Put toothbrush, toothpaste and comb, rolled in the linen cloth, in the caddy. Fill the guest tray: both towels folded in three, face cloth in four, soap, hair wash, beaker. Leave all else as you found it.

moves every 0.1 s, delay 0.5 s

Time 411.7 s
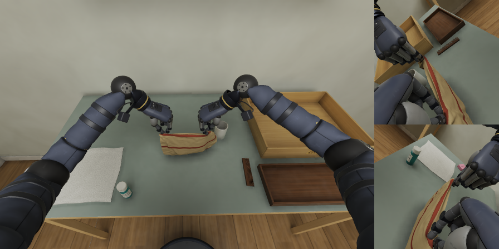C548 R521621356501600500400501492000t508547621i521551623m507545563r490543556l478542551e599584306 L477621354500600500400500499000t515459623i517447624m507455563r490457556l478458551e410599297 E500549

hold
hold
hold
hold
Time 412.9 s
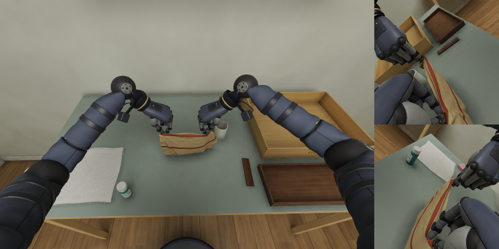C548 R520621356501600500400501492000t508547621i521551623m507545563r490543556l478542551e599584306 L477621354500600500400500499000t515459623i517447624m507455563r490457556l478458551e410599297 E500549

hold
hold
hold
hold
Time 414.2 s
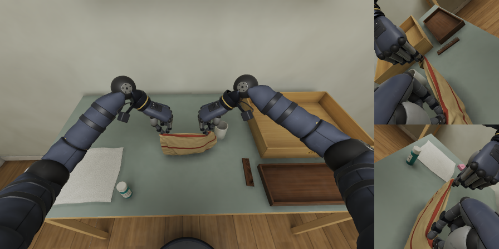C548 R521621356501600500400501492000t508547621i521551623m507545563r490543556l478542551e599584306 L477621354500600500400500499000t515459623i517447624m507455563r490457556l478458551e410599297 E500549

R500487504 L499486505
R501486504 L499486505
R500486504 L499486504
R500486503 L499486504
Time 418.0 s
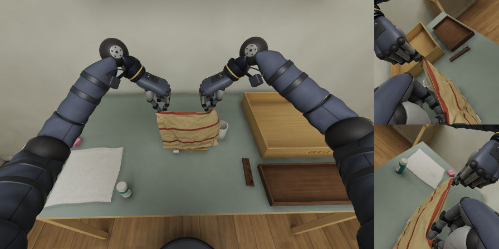C548 R521597362501600500400501492000t508547621i521551623m507545563r490543556l478542551e596572313 L477597360500600500400500499000t515459623i517446624m507455563r490457556l478458551e413586307 E500549

hold
hold
R502502498 L501502499
R504504497 L504504497
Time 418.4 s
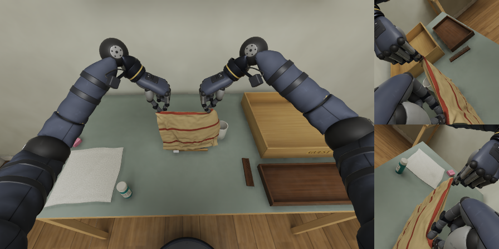C548 R521597362501600500400501492000t508547621i521551623m507545563r490543556l478542551e596572313 L477597360500600500400500499000t515459623i517446624m507455563r490457556l478458551e413586307 E500549

R508507495 L507507494
R511510494 L509509492
R511512492 L509512491
R510514491 L509515491
R507516490 L506517492
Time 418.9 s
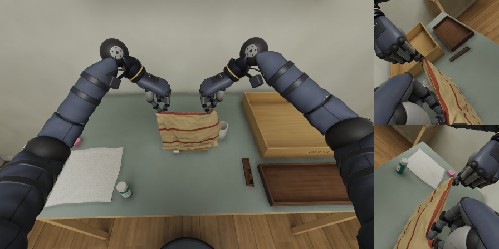C548 R521598362501600500400501492000t508547621i521551623m507545563r490543556l478542551e597572312 L478598359500600500400500499000t515459623i517446624m507455563r490457556l478458551e413586307 E500549

R504517491 L503518492e500513491
R502517491 L501518493
R501518491 L501518492
R501519491 L500518491
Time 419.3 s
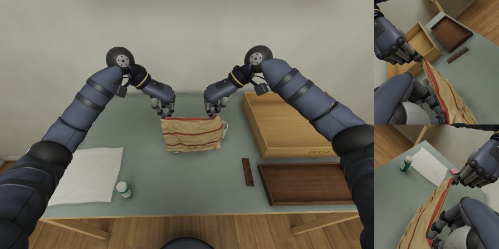C548 R526603359500600500400500492000t508547621i521551623m507545563r490543556l478542551e601575309 L481603356500600500400500499000t515459623i517446624m507455563r490457556l478458551e414590305 E500549

R501519490 L500519490
R500519486 L500519486
R500519483 L500519482
R500520480 L500519479
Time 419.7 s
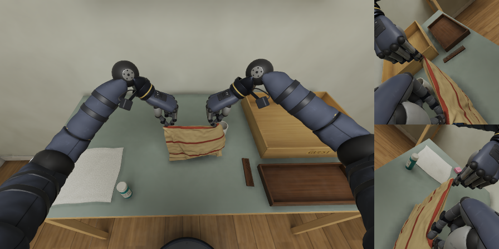C548 R527610355501600500400501492000t508547621i521551623m507545563r490543556l478542551e604579305 L483611352500600500400500499000t515459623i517446624m507455563r490457556l478458551e413595301 E500549

R500521478 L500520477
R501520476e512506485 L501520475
R501519474e513505484 L501520474
R502520473e513506482 L500520473
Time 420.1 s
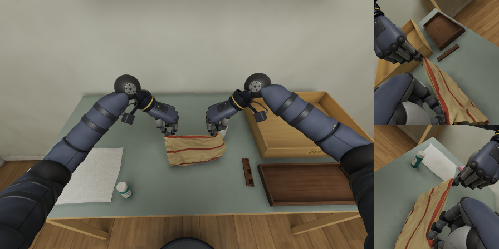C548 R527619349501600500400501492000t508547621i521551623m507545563r490543556l478542551e607584301 L483619347500600500400500499000t515459623i517446624m507455563r490457556l478458551e411600296 E500549

R502520472 L500520472
R502520473 L500520473
R501520474 L500520475
R501520475 L501520477
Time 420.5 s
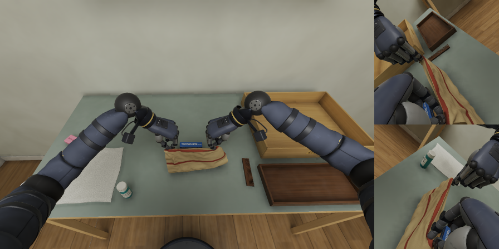C548 R527628339501600500400501492000t508547621i521551623m507545563r490543556l478542551e612587294 L484628336500600501400500499000t515459623i517446624m507455563r490457556l478458551e407606288 E500549

R501520476 L501520477
R501520476 L501520476
R501520476 L500520476
R501520475 L500520476
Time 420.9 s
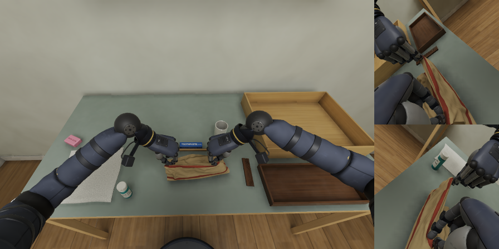C548 R528636327501600500400501492000t508547621i521551623m507545563r490543556l478542551e616590287 L484637325500600501400500499000t515459623i517446624m507455563r490457556l478458551e403610278 E500549

R500520475 L500521476
R500520476 L501521477
R501519478 L501519478
R502518480 L500518479
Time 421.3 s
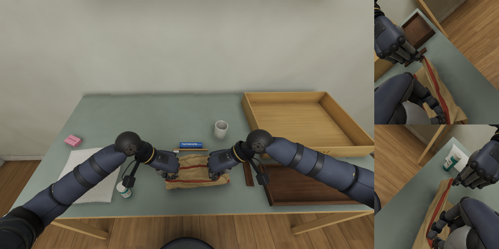C548 R529645317501600500400501492000t508547621i521551623m507545563r490543556l478542551e619592280 L485646315500600500400500499000t515459623i517446624m507455563r490457556l478458551e400613270 E500549

R502517483 L500517481
R501514486 L500514484
R500511487 L500511487
R499508491 L500509490
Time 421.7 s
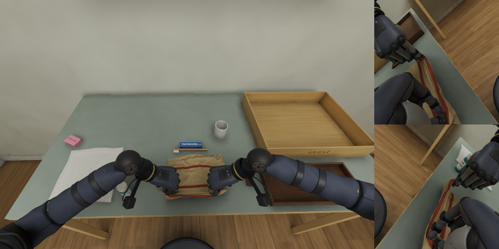C548 R529654306501600500400501492000t508547621i521551623m507545563r490543556l478542551e621594274 L485654305500600500400500499000t515459623i517446624m507455563r490457556l478458551e399615261 E500549

R500506493 L501507493
R500504496 L500504496
R501502497 L500502498
L499501499
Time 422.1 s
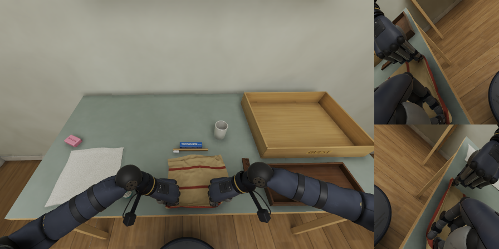C548 R529660300501600500400501492000t508547621i521551623m507545563r490543556l478542551e622595270 L485661297500600500400500499000t515459623i517446624m507455563r490457556l478458551e397616255 E500549

hold
R500500500
hold
hold
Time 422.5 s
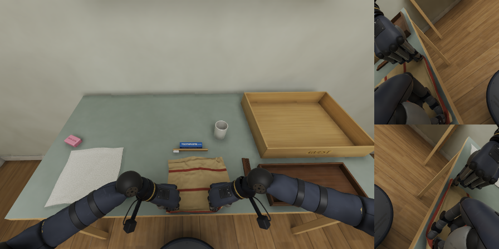C548 R529662298501600500400501492000t508547621i521551623m507545563r490543556l478542551e622596269 L486663295500600500400500499000t515459623i517446624m507455563r490457556l478458551e397616253 E500549

Rt508507498i498490496m500499503r500499502l500499501 Lt502488496i502512495m500500502r500501502l500501501
Rt507496502i496500500m500498507r500499504l500499503 Lt501499499i500502499m500501504r500501503l501502505
Rt507488504i496508502m500499507r500497507l501498506 Lt500507501i499494501m500503508r500502508
Rt509487504i497509502m499500506r500498507 Lt500508502i499493502m500501509r500502507
Rt507489502i497509501m499500506r500499505 Lt500508502l500500502
Rt502496500i499504500m500500502l500500502 Lt500503501r500501503l500500502
Rt500499500i500501500m500500502r500500502l500500502 Li500500499m499500502
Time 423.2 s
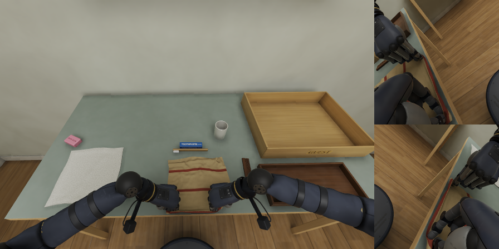C548 R530662298501600500400501492000t507546621i519552624m507544566r490542558l478541552e622596269 L485663295500600500400500499000t515459623i516446624m507455565r490458558l478459553e397616253 E500549

Rt499497500i500504500m500500501 Lt500503500i499498499r500500501l500500502
Rt499495500i500505500 Lt500508500i499494500
Ri499505500 Lt500509500
Ll500501501
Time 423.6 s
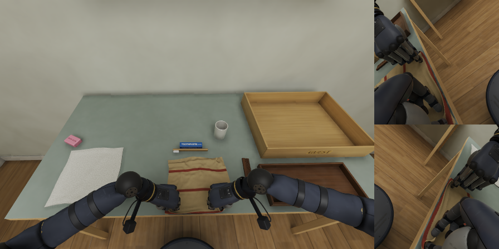C548 R530662298501600500400501492005t516532625i515561625m506543573r490540565l479539557e622596269 L485663295500600500400500499004t515467624i516439626m507457573r490460565l478460556e397616253 E500549

Lt501504500
Ll501501501
Lt500498500
hold
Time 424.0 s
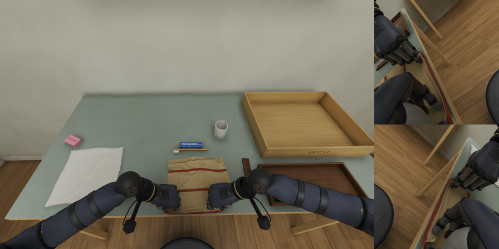C548 R530662298501600500400501492011t515528624i516565625m506544574r490540566l478539559e622596269 L485663295500600500400500499012t515473624i515435626m506457575r490460566l478460559e397616253 E500549

Lt500497500
hold
Lt500499500
hold
R500498500 L500498500
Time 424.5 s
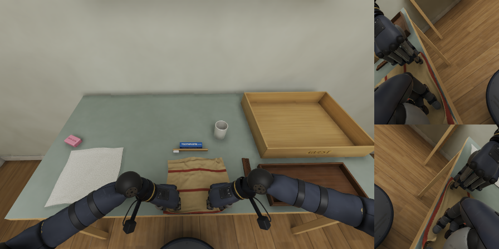C548 R530662298501600500400501492013t515528624i515566625m506544574r490540566l478539559e622596269 L485663295500600500400500499014t515474624i515434626m506457575r490460566l479461560e397616253 E500549

R500496500 L500497500
R500494501 L500494500
R500491501 L500492501
R501489501 L499489502
R501487502 L498486503
R503487505500501500500 L497483504
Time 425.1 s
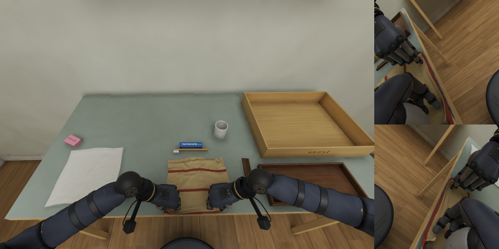C548 R530662298501600500400501492013t515527624i515566625m506544574r490540566l478539559e622596269 L485662295500600500400500499012t515473624i515434626m506457575r490460566l479461560e397616253 E500549

R507487509500502500500 L496481508
R517486516500502500500 L492477515
R526485523500503500500 L488474523
R532487530499503500500 L485473530
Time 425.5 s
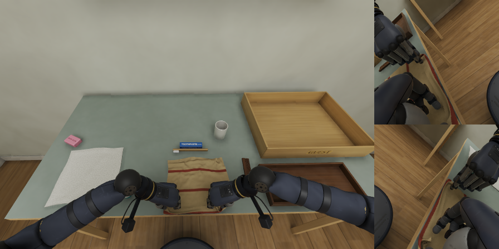C548 R530658298501600500400501492013t515527624i515566625m506544574r490540566l478539559e623594270 L485658296500600500400500499012t515473624i515434626m506457575r490460566l479461560e397615254 E500549

R534490535499503500500 L483475533
R532494535500503500500 L481480533
R529497532500503500500 L480485532
R527499530500503500500 L478488532
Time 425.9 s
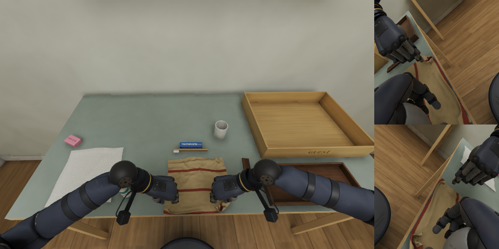C548 R535651304501600500400501495013t515527624i515566625m506544574r490540566l478539559e627588269 L482649301500600501400500499012t515473624i515434626m506457575r490460566l479461560e395612260 E500549

R524500530500503500500 L477491531
R520500527500502500500 L479494528
R516500523500502500500 L481497524
R512499518 L485498518
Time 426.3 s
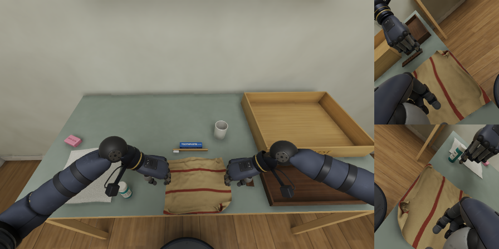C548 R549648318500600500400500500013t515527624i515566625m506544574r490540566l478539559e629583269 L474639314500600500400500499012t515473624i515434626m506457575r490460566l479461560e393607267 E500549

R508499513 L490499511
Re500497504 L495499506
hold
R500500500501501500500
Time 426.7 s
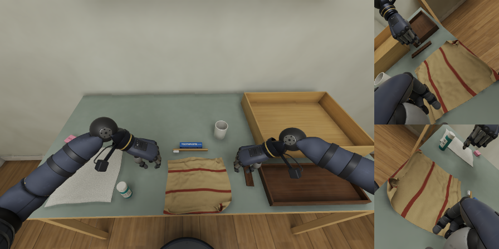C548 R558648330500600499400500503013t515527624i515566625m506544574r490540566l478539559e628583272 L465636327501600500400501499012t515473624i515434626m506457575r490460566l479461560e391604272 E500549

hold
hold
R500500500
Rt500496501i500506501
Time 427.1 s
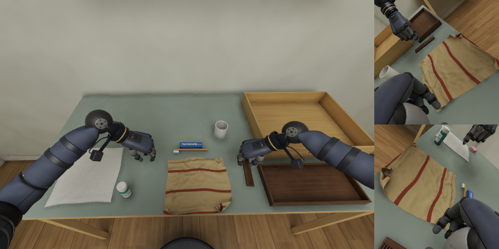C548 R561647335500600499400500504013t515527624i515566625m506544574r490540566l478539559e628582274 L461635331500600500400500499012t515473624i515434626m506457575r490460566l479461560e391603273 E500549

Rt499484502i499519502
Rt500471501i500531500
Rt500467498i500529498
Rt501475497i501521497
Rt500487497
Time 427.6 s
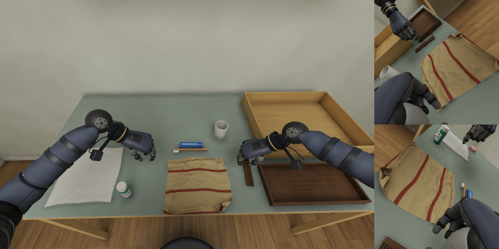C548 R561647335500600500400500505013t515527624i515566625m506544574r490540566l478539559e628582273 L461635331500600500400500499012t515473624i515434626m506457575r490460566l479461560e391603273 E500549

hold
hold
hold
hold
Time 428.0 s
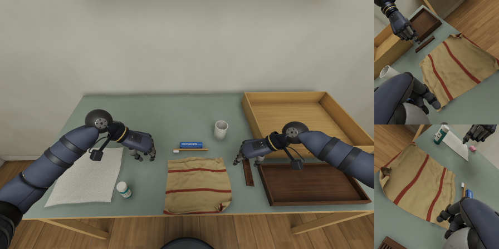C548 R561647335500600500400500505061t515496625i515599625m506544574r490540566l478539559e628582273 L461635331500600500400500499012t515473624i515434626m506457575r490460566l479461560e391603273 E500549

hold
hold
hold
R501500500t500503501i500498500
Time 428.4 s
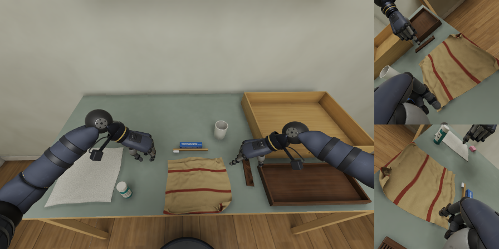C548 R561647335500600500400500505071t515488623i515604624m506544574r490540566l478539559e628582273 L461635331500600500400500499012t515473624i515434626m506457575r490460566l479461560e391603273 E500549

R502500500t500509501i500496501
R503501501t500509501i500495501
R504502502t500510501i500494500
R505503502t500510498i499494499
R506505501t500512491
R506509501t500512486
R506511501500499499500t500510485i500494489
R505513501t502511490i501490484
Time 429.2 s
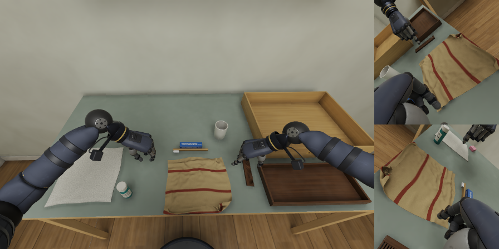C548 R562648335500600500400500505058t515497624i516595627m506544574r490540566l478539559e628582273 L461635331500600500400500499012t515473624i515434626m506457575r490460566l479461560e391603273 E500549

R505515501t501505495i501496491
R504518500t500503498i500498493
R503520499t500506499i500496495
R502519499t500504500
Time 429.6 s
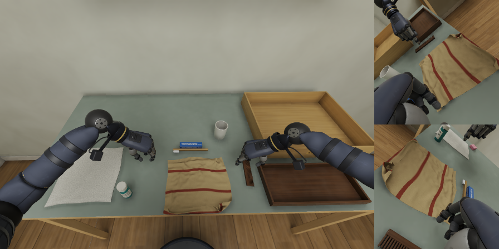C548 R564651336500600500400500505040t515512614i515590625m506544574r490540566l478539559e628583273 L461635331500600500400500499012t515473624i515434626m506457575r490460566l479461560e391603273 E500549

R501516500i501496497
R500509500i500497499
R500503500i501495500
Ri500495500
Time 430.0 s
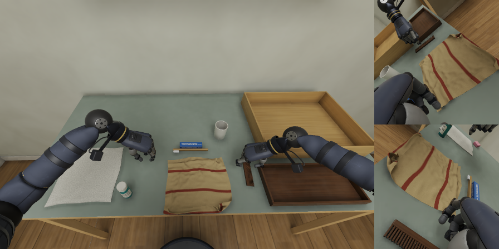C548 R566658336500600500400500504028t516519607i515581612m506544574r490540566l478539559e626586273 L461635331500600500400500499012t515473624i515434626m506457575r490460566l479461560e391603273 E500549

Rt500495500i501495500
Ri501495500
Rt500496500i501495500
R500501500i500495500
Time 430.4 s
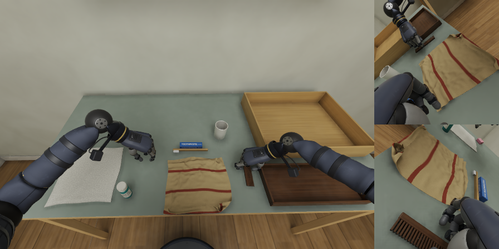C548 R567663336501600500400501504021t516523607i516575607m506544574r490540566l478539559e625588273 L461635331500600500400500499012t515473624i515434626m506457575r490460566l479461560e391603273 E500549

R500502500i500495500
R500504500i501495500
R500505500i501495500
R500505500i501495500
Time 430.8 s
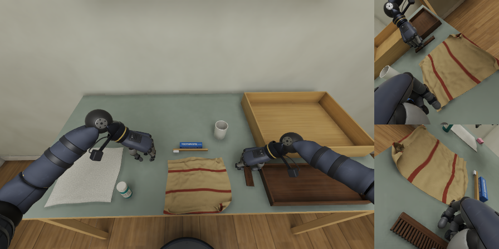C548 R567663336501600500400501504021t516521607i517569607m506544574r490540566l478539559e625588273 L461635331500600500400500499012t515473624i515434626m506457575r490460566l479461560e391603273 E500549

R500504500i500495500
R498502500t500502499i500499499r500500499
R495502500t500505499i500498499m500500497r500500497l501500498
R491501500t500505499
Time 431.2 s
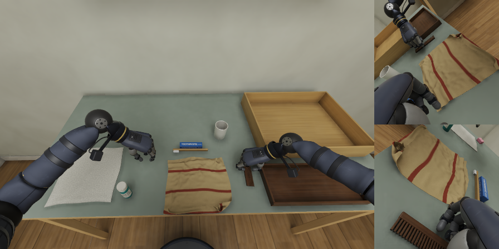C548 R567664336501600500400501504019t516519607i518563608m506543574r490540566l478539559e625589274 L461635331500600500400500499012t515473624i515434626m506457575r490460566l479461560e391603273 E500549

R488500500t500504500i500499500m500500497r500500497l501500497
R488500501t501503500i500498500m500500497r500500497
R489500501i500498500m500500497r500500497l500500498
R492500500t501502501i500501502m500500504r500501504l500499504
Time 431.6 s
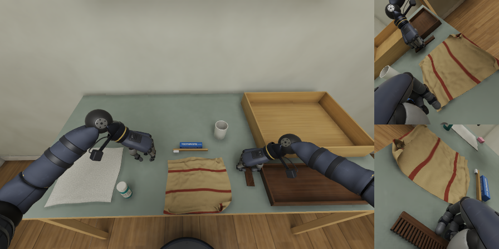C548 R566666336501600500400501504015t516520606i519558606m506543574r490540566l478539559e624590274 L461635331500600500400500499012t515473624i515434626m506457575r490460566l479461560e391603273 E500549

R494499500t500504501i499505502
R498497500t500504500
R500495500t500504500i499505500r500500501
R502495500t500503500
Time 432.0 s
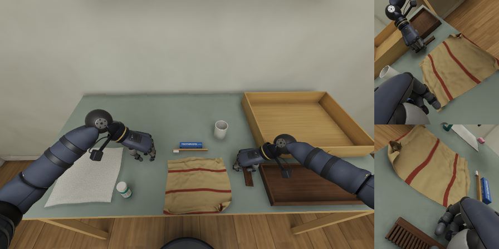C548 R561666337501600500400501504009t517526606i519555606m506544570r490540562l479540556e622591275 L461635331500600500400500499012t515473624i515434626m506457575r490460566l479461560e391603273 E500549

R502496500
hold
hold
hold
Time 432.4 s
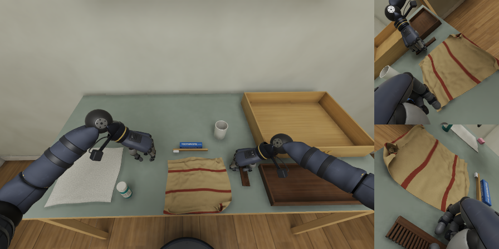C548 R559665336501600500400501504007t517530606i518560608m506544574r490540566l479539560e622591276 L461635331500600500400500499012t515473624i515434626m506457575r490460566l479461560e391603273 E500549

Rt500492500i499508500
Rt499488500i498513500
hold
Rt499493500
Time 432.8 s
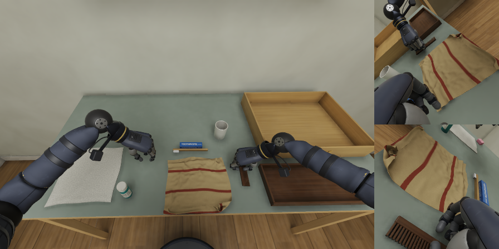C548 R560664337500600500400500504006t517532606i518562608m506544574r490540566l479539560e623591275 L461635331500600500400500499012t515473624i515434626m506457575r490460566l479461560e391603273 E500549

Ri500502500
hold
Rt500499500
hold
hold
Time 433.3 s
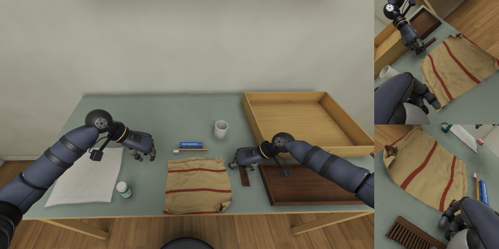C548 R560664337501600500400501504023t517521606i516574608m506544574r490540566l479539560e623591275 L461635331500600500400500499012t515473624i515434626m506457575r490460566l479461560e391603273 E500549

R502500499
R505500499500499500500
R507501498
R507502498500498500500
R505504499
R502505500
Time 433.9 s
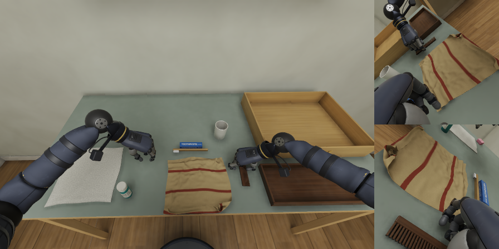C548 R560664336501600500400501504026t516519607i516575608m506544574r490540566l479539560e623590275 L461635331500600500400500499012t515473624i515434626m506457575r490460566l479461560e391603273 E500549

R500506500
R500506500
R500505499
R500504499
